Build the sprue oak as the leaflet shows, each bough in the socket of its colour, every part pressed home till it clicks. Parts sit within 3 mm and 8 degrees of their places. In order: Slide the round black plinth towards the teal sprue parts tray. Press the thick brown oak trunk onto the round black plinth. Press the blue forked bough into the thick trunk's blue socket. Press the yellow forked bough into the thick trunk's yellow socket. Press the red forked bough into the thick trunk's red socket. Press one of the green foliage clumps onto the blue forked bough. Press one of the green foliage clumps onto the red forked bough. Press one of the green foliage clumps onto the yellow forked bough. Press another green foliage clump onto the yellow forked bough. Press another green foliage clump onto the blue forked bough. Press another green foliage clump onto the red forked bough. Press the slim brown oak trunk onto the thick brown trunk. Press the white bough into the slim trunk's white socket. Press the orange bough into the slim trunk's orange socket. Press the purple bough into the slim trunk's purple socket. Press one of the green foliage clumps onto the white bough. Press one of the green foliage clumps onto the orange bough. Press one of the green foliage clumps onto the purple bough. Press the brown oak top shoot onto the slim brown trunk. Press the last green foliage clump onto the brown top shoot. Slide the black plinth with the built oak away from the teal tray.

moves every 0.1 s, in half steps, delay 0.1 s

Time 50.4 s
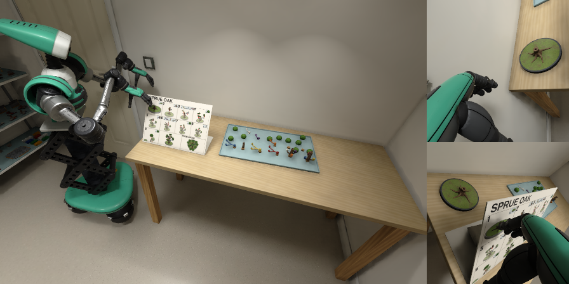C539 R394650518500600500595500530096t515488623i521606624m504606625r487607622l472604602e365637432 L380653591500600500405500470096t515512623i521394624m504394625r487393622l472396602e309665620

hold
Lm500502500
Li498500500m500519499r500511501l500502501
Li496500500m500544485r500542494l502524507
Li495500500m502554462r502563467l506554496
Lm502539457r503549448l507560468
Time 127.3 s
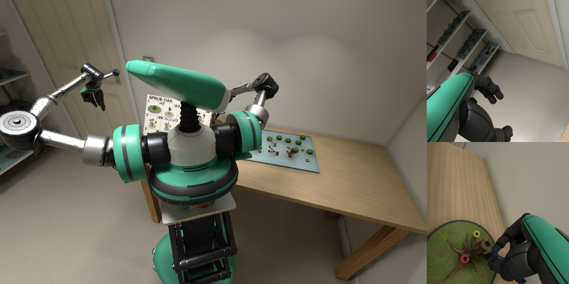C539 R510685553500600500442500581002t515535624i516558626m507545563r490543556l478542551e562595470 L364626468500600500575500433045t515484624i524424625m506423625r490460566l479461559e361591370

hold
R499490498
R500496497499500498500
hold
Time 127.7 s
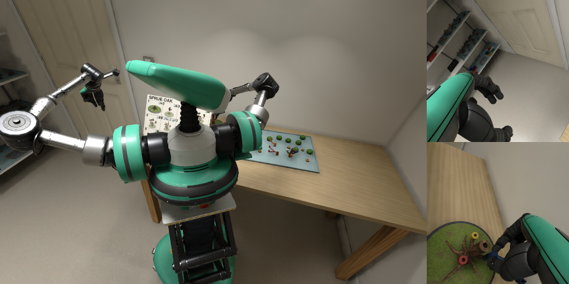C539 R510683552500600500442499581002t515534624i516557625m507545562r490543556l478542551e562594470 L364625468500600500575500433045t515484624i524424625m506423625r490460566l479461559e361591370

hold
hold
hold
R499504498500492500500
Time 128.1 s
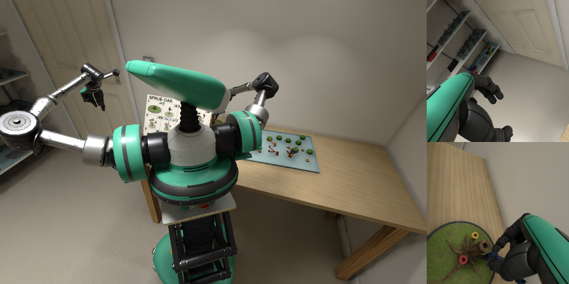C539 R510683553500600500442500581002t515534624i516557625m507545562r490543556l478542551e562594470 L364626468500600500575500433045t515484624i524424625m506423625r490460566l479461559e361591370

R500506500500486500500
R503506500
hold
hold
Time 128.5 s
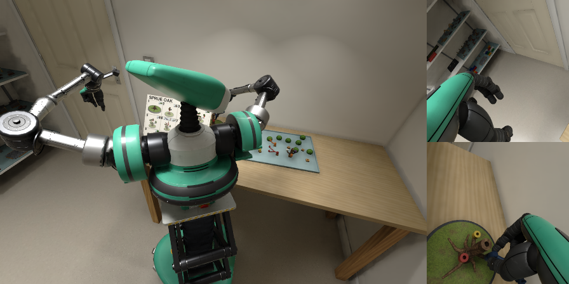C539 R510684553500600500437500578002t515534624i516557625m507545562r490543556l478542551e564597470 L364626468500600500575500433045t515484624i524424625m506423625r490460566l479461559e361591370

hold
hold
hold
R500504500
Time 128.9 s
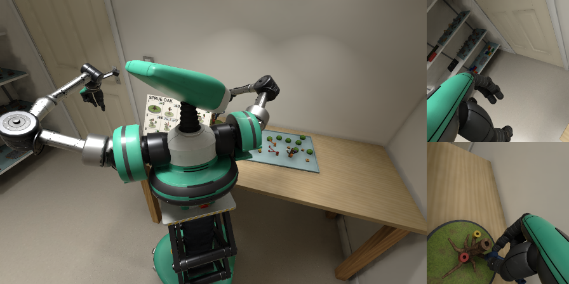C539 R510684553500600500437500578002t515534624i516557625m507545562r490543556l478542551e564597470 L364625468500600500575500433045t515484624i524424625m506423625r490460566l479461559e361591370

R500506500
R500508500t502512496
R500508500
R500508500
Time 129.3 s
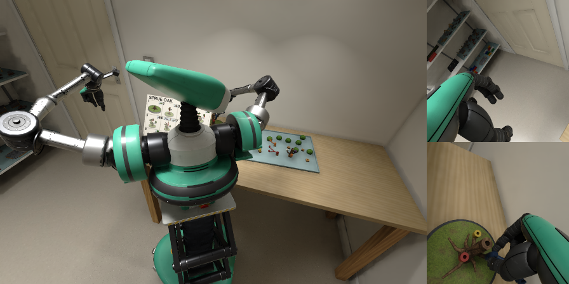C539 R510685553500600500437500578002t515534624i516557625m507545562r490543556l478542551e564598471 L364625468500600500575500433045t515484624i524424625m506423625r490460566l479461559e361591370

hold
hold
R499502498
R499498498
R500498500
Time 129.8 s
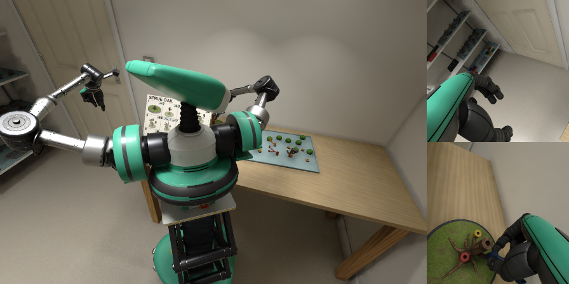C539 R510685553500600500437500578002t515534624i516557625m507545562r490543556l478542551e564598471 L364626468500600500575500433045t515484624i524424625m506423625r490460566l479461559e361591370

hold
hold
hold
R499498498
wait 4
R500498500
R500496500
Ri502490497
hold
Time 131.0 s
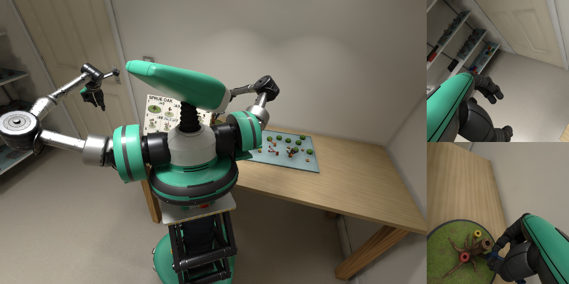C539 R510685553500600500437500578002t515534624i517557626m507545562r490543556l478542551e564598471 L364625468500600500575500433045t515484624i524424625m506423625r490460566l479461559e361591370

hold
R500498500t501506498i500495498
Rt499500500i499500500
Rt500499500i500501500
Rt500499500i500502500
R502492499t500498500i500502500
R502484499t500498500i499503500
R499474498t500495500i499506500m500499504r500500503l500499503
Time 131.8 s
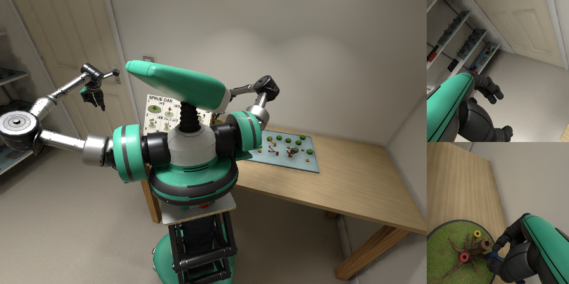C539 R510684553500600500437500578005t515532625i516560626m507545562r490543556l478542551e564598470 L364625468500600500575500433045t515484624i524424625m506423625r490460566l479461559e361591370

R499466498t500497500r500499504
R500466500m500499508r500498507l501498506
R502474499m499500505l500499503
R500484500r500500503l500500503
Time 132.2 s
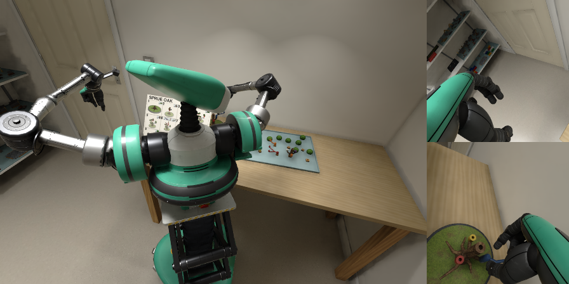C539 R510678553500600500437500578011t515528625i515566626m507543569r490541562l478540556e565594469 L364625468500600500575500433045t515484624i524424625m506423625r490460566l479461559e361591370

Rm500500502r500500502l500500502
Rm500500502r500500502
Rm500500502
R500498497t500498500i500502500m500500502r500500502l501500501
R508486491498500501500m500500502
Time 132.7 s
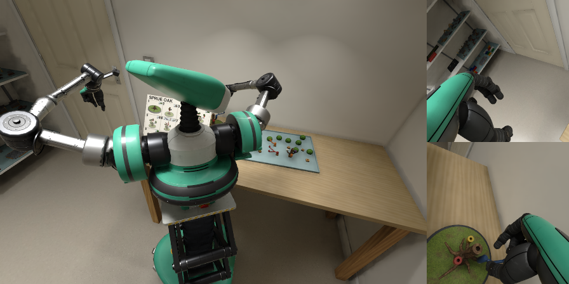C539 R510676553500600500437500578012t515528625i515566626m506544572r490541565l478540558e566594469 L364626468500600500575500433045t515484624i524424625m506423625r490460566l479461559e361591370

R521476478500502503500t500498500
R546480456497506505500l500499501
R569494430495510507500
R590508411492514509500e587484423
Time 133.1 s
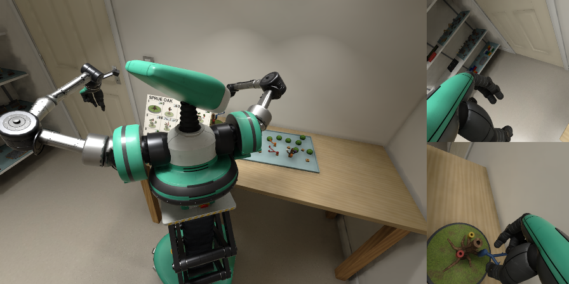C539 R516673546498600498439500580015t515526625i515568626m506544574r490541566l479539560e576590461 L364626468500600500575500433045t515484624i524424625m506423625r490460566l479461559e361591370

R596514402491516512500
R591516405491516512500
R580516411492514509500e578522408
R574514419492512509500e557512414
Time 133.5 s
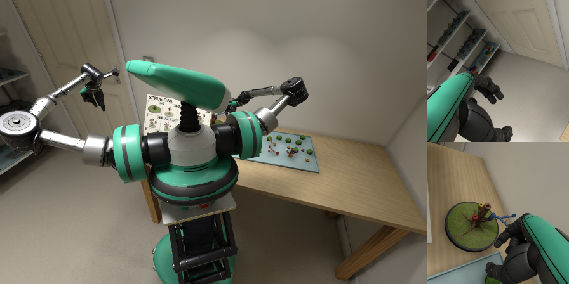C539 R535676527489599495449499586015t515526625i515568626m506544574r490540566l478539560e594592442 L364625468500600500574500433045t515484624i524424625m506423625r490460566l479461559e361591370

R570514424492512509500e541500417
R571512426492512509500e529492421
R578514421492512509500e524486415
R587514413493514511500
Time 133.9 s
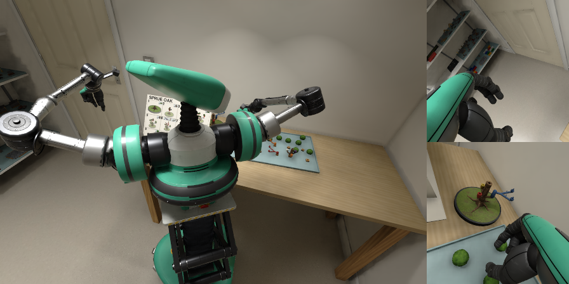C539 R548678512482598492456499590015t515526625i515568626m506544574r490540566l478539560e601591425 L364626468500600500575500433045t515484624i524424625m506423625r490460566l479461559e361591369

R595518404493516511500
R601524399494516512500
R597532403494514512500
R584542419495512509500e509542409
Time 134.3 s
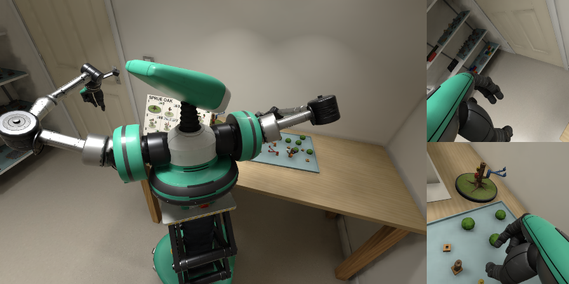C539 R565681495474596492465499594015t515526625i515568626m506544574r490540566l478539560e604591408 L364625468500600500575500433045t515484624i524424625m506423625r490460566l479461559e361591369

R563546440495510507500e508550433
R538548465497506505500
R518538484
R506522495498502501500
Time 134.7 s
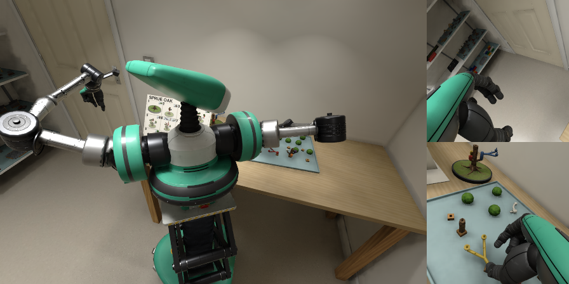C539 R577690482467594491472499596015t515526625i515568626m506544574r490540566l478539560e605600394 L364625468500600500575500433045t515484624i524424625m506423625r490460566l479461559e361591370

hold
hold
hold
hold
R501512502
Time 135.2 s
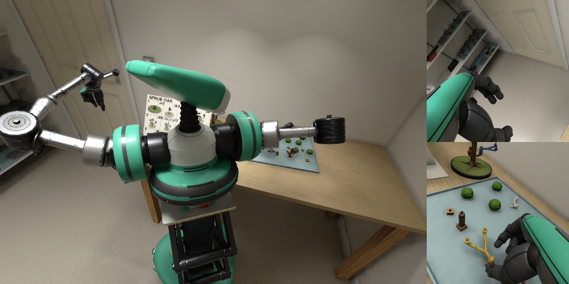C539 R578693482467594491473499596015t515526625i515568626m506544574r490540566l478539560e606601395 L364625468500600500575500433045t515484624i524424625m506423625r490460566l479461559e361591370

R502524503499500498500
R502530503
R501528502
R500520500
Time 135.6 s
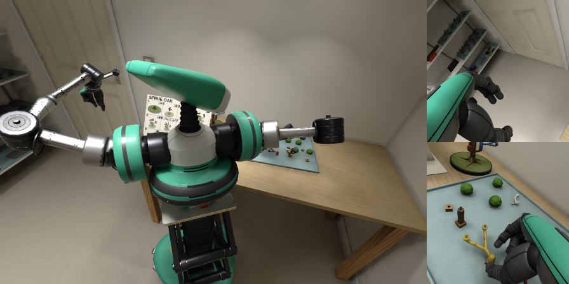C539 R578698482467594491473500596015t515526625i515568626m506544574r490540566l478539560e607604397 L364625468500600500575500433045t515484624i524424625m506423625r490460566l479461559e361591370

R500514500
hold
R500502500
hold
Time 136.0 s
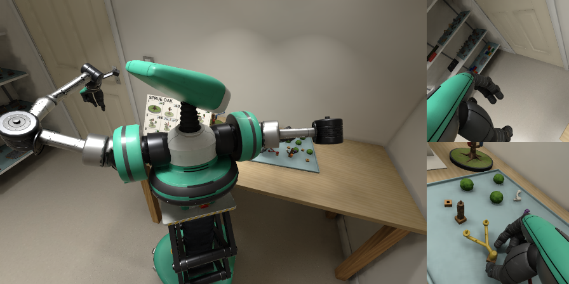C539 R578700482467594491473500596015t515526625i515568626m506544574r490540566l478539560e607605398 L364625468500600500575500433045t515484624i524424625m506423625r490460566l479461559e361591370

hold
R499500498t500506500i500493500
R499498496
Rt500506500i500493500
Rt500505500i501493500
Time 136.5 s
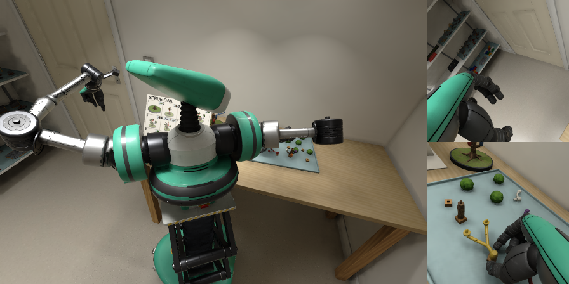C539 R578700482467594491473500596007t515531625i515562626m506544574r490540566l478539560e607605397 L364625468500600500575500433045t515484624i524424625m506423625r490460566l479461559e361591370

Rt500505500i501493500
Rt500505500i500497499
Rt501503499i501494498
Rt501507497i502490496m500500499r500500498l501500498
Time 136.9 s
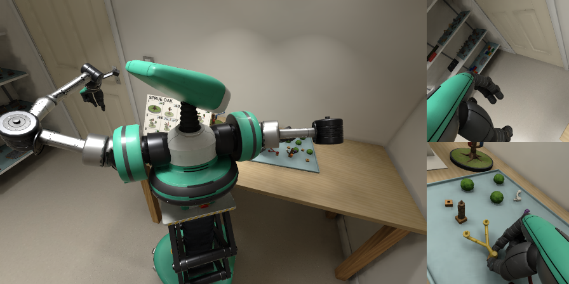C539 R578700482467594491473500596002t515534625i516559627m506544574r490540566l478539560e607605397 L364625468500600500575500433045t515484624i524424625m506423625r490460566l479461559e361591370

Rt501511496i502486495m500500497r500500497
R500500500t501512496i502486495l501500497
Rm500500497r500500497
Rm500500497r500500497l501500497
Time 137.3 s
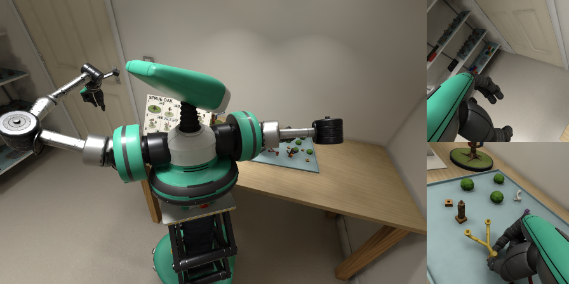C539 R578700482467594491473500596001t515534624i516557626m506544572r490540564l479539558e607605398 L364626468500600500575500433045t515484624i524424625m506423625r490460566l479461559e361591370

Rm500500497r500500497
Rm500500497r500500497l500501498
R500496500m500500497r500501497l500500498
R500482500
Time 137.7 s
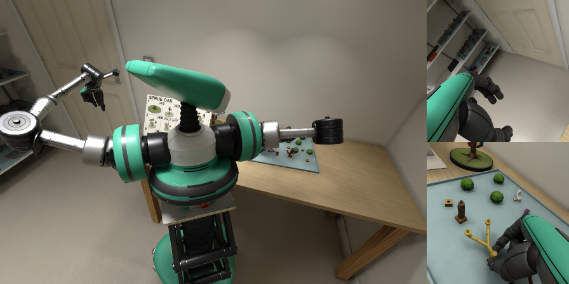C539 R578700482467594491473500596001t515535624i516557626m506544568r490540560l479539555e607605398 L364625468500600500575500433045t515484624i524424625m506423625r490460566l479461559e361591370

R497466502m500500497r500501497l500501498
R478452520
R453448540500502500500
R427454563m500501498r500501499l500501499
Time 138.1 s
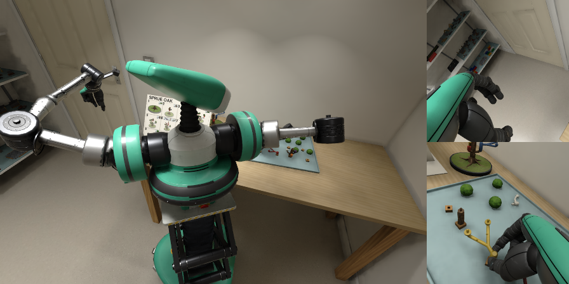C539 R577694483467594491473500596001t515534624i516557626m507544565r490541557l479540552e606602397 L364625468499600500575500433045t515484624i524424625m506423625r490460566l479461559e361591370

R413464577500502503500
R403468584500504503500
R400470587501504502500
R400468587501504502500e484496596
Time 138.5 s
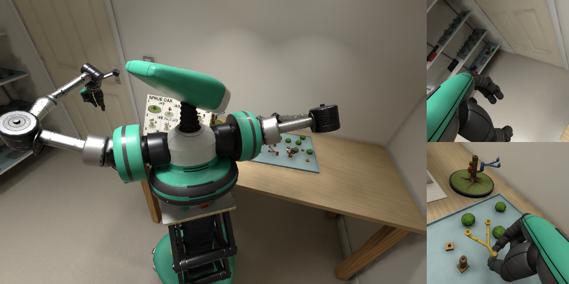C539 R558686500466594491475501597001t515534624i516557626m507545563r490542556l478541551e605597416 L364625468499600500575500433045t515484624i524424625m506423625r490460566l479461559e361591370

R403468584502504503500e485518588
R413472574
R422476566
R434476562503504500500
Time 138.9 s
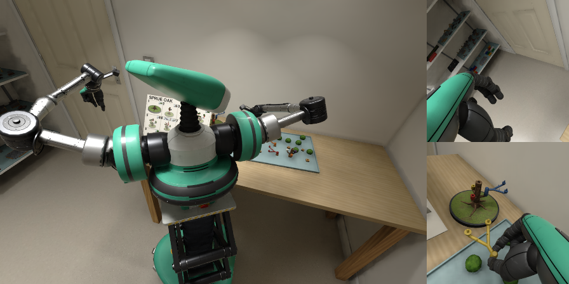C539 R540681514465593491476500597001t515534624i516557626m507545563r490542556l478541551e603602429 L364626468499600500575500433045t515484624i524424625m506423625r490460566l479461559e361591370

R442478559503506500500e486674537
R443478557501506502500e462662545
R433478558501504502500e440628560
R422476566e420604573
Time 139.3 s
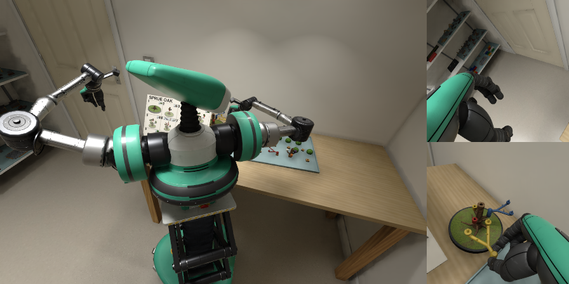C539 R526676528464593493479500598001t515534624i516557626m507545563r490542556l478541551e597639440 L364625468499600500574500433045t515484624i524424625m506423625r490460566l479461559e361591370

R410474576503502500500e403580587
R401476584503502500500
R404486581503504500500
R427512563
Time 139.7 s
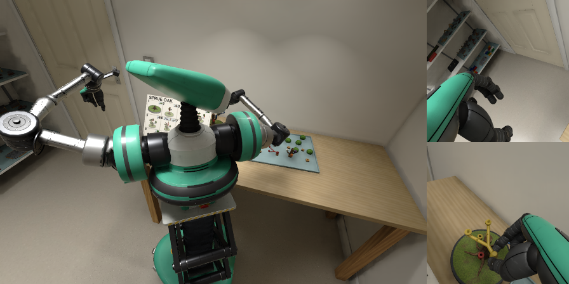C539 R508672544463593494481499598001t515534624i516557626m507545563r490542556l478541551e576651458 L364626468499600500575500433045t515484624i524424625m506423625r490460566l479461559e361592370

R455540540
R481550518
R495544507
R502526499
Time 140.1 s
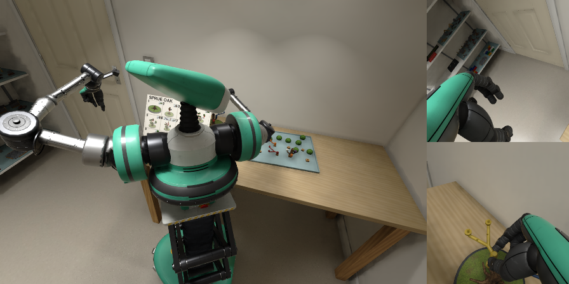C539 R499679551463593494482499598001t515534624i516557626m507545563r490542556l478541551e569654461 L364626468499600500575500433045t515484624i524424625m506423625r490460566l479461559e361592370

R502510499
hold
hold
hold
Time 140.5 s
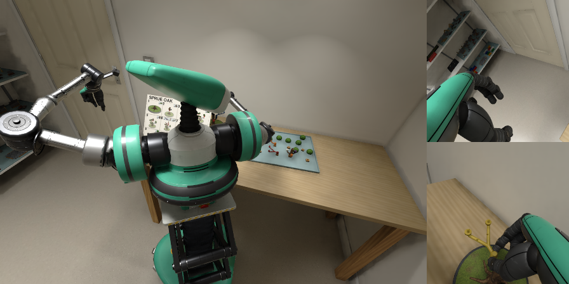C539 R499681551463593495482498598001t515534624i516557626m507545563r490542556l478541551e569655460 L364625468500600500575500433045t515484624i524424625m506423625r490460566l479461559e361592370

R501500502497496502500
R500502503492492503500
R500504503
R500508500
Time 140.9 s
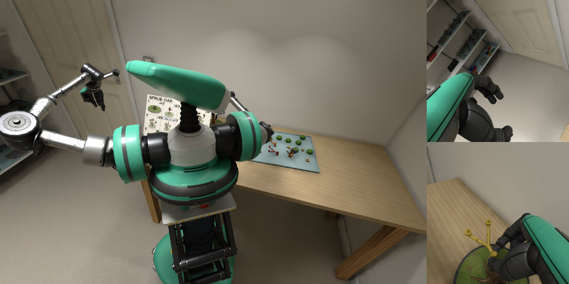C539 R499682551462592491478501598001t515534624i516557626m507545563r490542556l478541551e568654461 L364625468500600500575500433045t515484624i524424625m506423625r490460566l479461559e361592370

R500508500
R500506500
R500504500
hold
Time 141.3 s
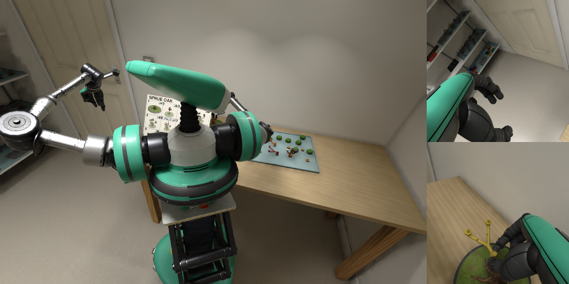C539 R499683551462592491478501598001t515534624i516557626m507545563r490542556l478541551e567655461 L364625468500600500575500433045t515484624i524424625m506423625r490460566l479461559e361592370

hold
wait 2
R500502500
R500504500
R500508500
